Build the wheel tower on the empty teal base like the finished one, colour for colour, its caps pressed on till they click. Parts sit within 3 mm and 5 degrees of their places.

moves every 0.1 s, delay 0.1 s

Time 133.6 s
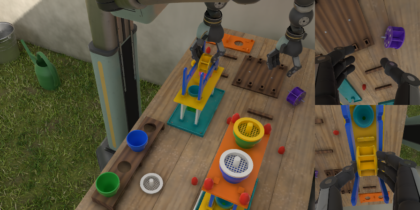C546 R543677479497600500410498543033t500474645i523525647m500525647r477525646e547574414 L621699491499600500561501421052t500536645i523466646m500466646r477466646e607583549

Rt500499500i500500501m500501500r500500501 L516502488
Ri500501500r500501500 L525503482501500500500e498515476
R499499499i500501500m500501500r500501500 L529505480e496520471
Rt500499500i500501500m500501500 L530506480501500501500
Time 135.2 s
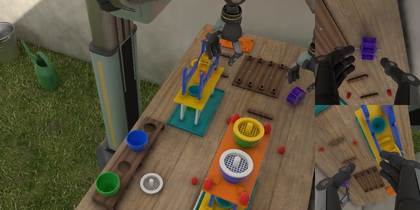C546 R555664459498600501433498575049t500466645i523533647m500533647r477533647e533562398 L640708479498600501561502421052t500536645i523466646m500466646r477466646e604596530

R526504454499523499500
R526505454499523500500
R526506452499524500500
R526505454499523499500e490507489
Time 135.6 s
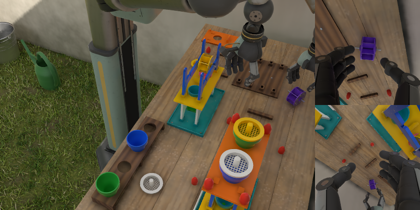C546 R567666439498600501464499593049t500466645i523533647m500533647r477533647e525566387 L640707479498600501561502421052t500536645i523466646m500466646r477466646e604596530

R525504456499522499500e494506493
R523503461499520499500e497507495
R520504465499518499500e500508497
R515503472499514499500e503507500
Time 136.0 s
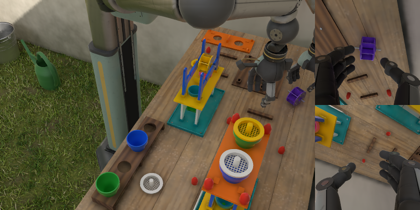C546 R579668420499600500496500600049t500466645i523533647m500533647r477533647e522569383 L640708479498600501561502421052t500536645i523466646m500466646r477466646e604596530

R511502479499511500500e503504501
R506500490
hold
R499499501500500499500
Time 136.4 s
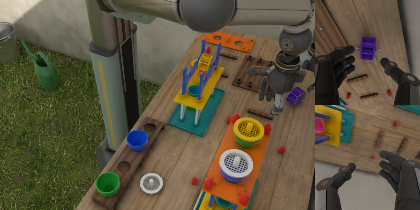C546 R583669412499600500509500600049t500466645i523533647m500533647r477533647e522571383 L640708479498600502561503421052t500536645i523466646m500466646r477466646e604596530

hold
R499499501
hold
hold
R500499502
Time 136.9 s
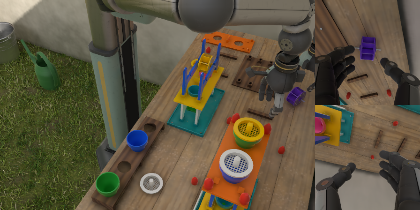C546 R583669412500600500509500600049t500466645i523533647m500533647r477533647e521571382 L640707479498600501561502421052t500536645i523466646m500466646r477466646e604596530

hold
R499499502
hold
hold
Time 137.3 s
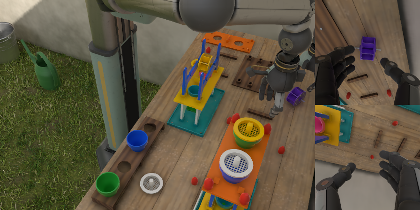C546 R583669413500600500509500600049t500466645i523533647m500533647r477533647e522571383 L640708479498600501561502421052t500536645i523466646m500466646r477466646e604596530

hold
L499507502500501500500
L498515502
L498519501
L499518501
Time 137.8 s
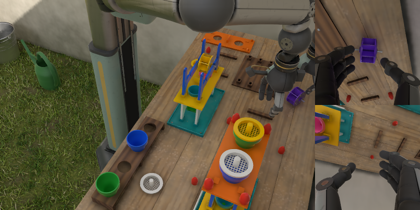C546 R583669413500600500509500600049t500466645i523533647m500533647r477533647e522571383 L639712479498600502560503420052t500536645i523466646m500466646r477466646e603598530

L499515501
L499511502e497514494
L499506501e497512496
R499499501
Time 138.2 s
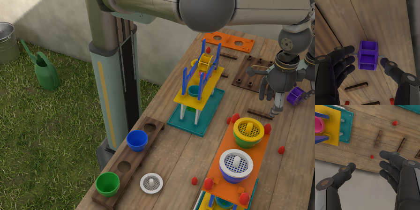C546 R583669413500600500509500600049t500466645i523533647m500533647r477533647e522571383 L640718479498600502560503420052t500536645i523466646m500466646r477466646e602604528

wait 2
Lt500499500i500501500m500501500r500502500
Lt500495500i500505500m500505500r500505500
Lt500492500i500508500m500508500r500508500
Lt500490500i500510500m500505500r500505500
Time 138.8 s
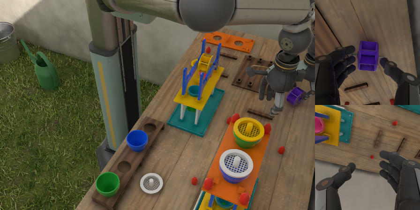C546 R583669413500600500509500600049t500466645i523533647m500533647r477533647e522571383 L640719479498600502560503420050t500535645i523467646m500467646r477468646e602605528

Lt500495500i500505500m500505500r500505500
Lt500495500i500504500m500504500r500504500
Lt500492498i500503499m500504499r500504499
Lt500481494i500510498m500509498r500509498
L499497501t500473489i500514496m500514496r500514496
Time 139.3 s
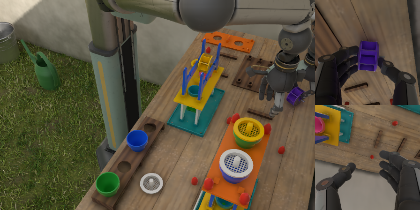C546 R583669413500600500509500600049t500466645i523533647m500533647r477533647e522571383 L640719479498600502560503420035t500527645i523475646m500474646r477474647e602605528

L499489501t500476490i500513496m500512496r500513496
L498479501500499500500t500478491i500514496m500513496r500514496
L495469501500497500500t500480493i500513497m500512497r500513497
L491462501500496500500t500481494i500512497m500511498r500512497
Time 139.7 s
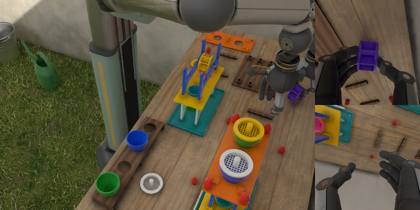C546 R584669413500600500509500600049t500466645i523533647m500533647r477533647e522571383 L639714479498600502560503420032t500525644i523475646m500475646r477475646e603602529

L483456499500496500500t500482494r500511497
L473457497501495500500t500483494i500511497m500510497
L464461496501494500500t500484495i500510498m500509498r500510498
L458468495500495501500t500485495i500509498r500509498
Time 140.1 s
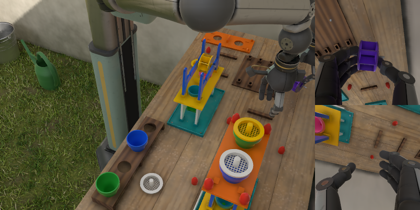C546 R583669413500600500509500600049t500466645i523533647m500533647r477533647e522571383 L632697478498600502566502425032t500525644i523476646m500475646r477475646e605590536

L454473494500495501500m500508498
L452476494500495500500t500486496e499487501
L450478493500495500500t500487496r500508498e496479494
L450478493500494501500i500508498e495479491
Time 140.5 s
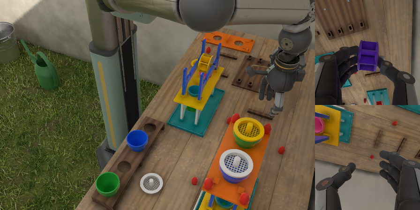C546 R583669413500600500509500600049t500466645i523533647m500533647r477533647e522571383 L616685475498600502571503430033t500526644i523475647m500475647r477475647e606583540

L451479494500494501500m500507498e494482489
L451479494500495500500t500487496e492479486
L450478494500495501500t500488496e491481484
L450478493500494501500e492486484
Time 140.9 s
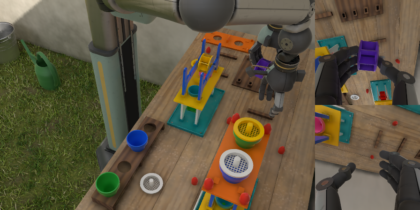C546 R583669413500600500509500600049t500466645i523533647m500533647r477533647e522571383 L592675471498600502577503436033t500526644i523475647m500475646r477475647e603573536

L451479493500494501500e488481481
L451478493500495500500e486479479
L450478494500495500500e486484479
L450478494500494501500t500486496
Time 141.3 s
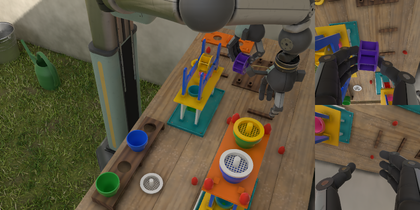C546 R583669413500600500509500600049t500466645i523533647m500533647r477533647e522571383 L570666468498600502582503443033t500526644i523476647m500475646r477475647e598565528

L450479494500494501500
L451482494500495501500e479480476
L452494494500495501500e477484472
L455508495500495500500e481501469
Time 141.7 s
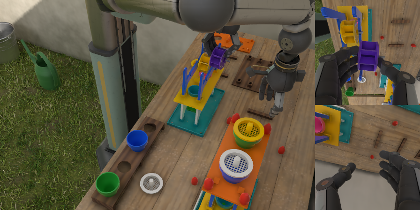C546 R583669413500600500509500600049t500466645i523533647m500533647r477533647e522571383 L551658465497600502586503449033t500526644i523476647m500475646r477475647e591558518

L468522497500495501500e490516474
L484530499500496501500
L494529500500497501500
L498524502
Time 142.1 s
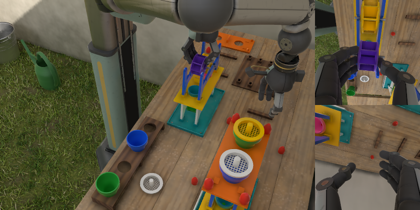C546 R583669413500600500509500600049t500466645i523533647m500533647r477533647e522571383 L535665462497600502590504456033t500526644i523476647m500475646r477475647e585562506

L499512502
hold
hold
hold
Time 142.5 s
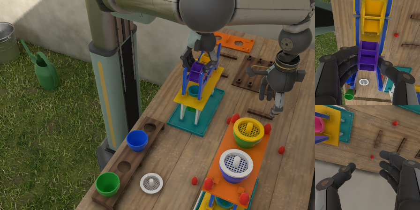C546 R583669413500600500509500600049t500466645i523533647m500533647r477533647e522571383 L534672462496600502590505457033t500526644i523476647m500475646r477475647e585567504

hold
hold
L500500502
L500500502
L500499502
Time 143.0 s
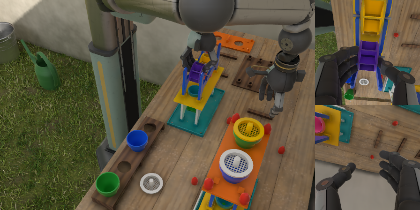C546 R583669413500600500509500600049t500466645i523533647m500533647r477533647e522571383 L534672462496600502590504457033t500526644i523476647m500475646r477475647e585567504

hold
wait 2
L500501500500499500500
L500502499500498500500
L499503499
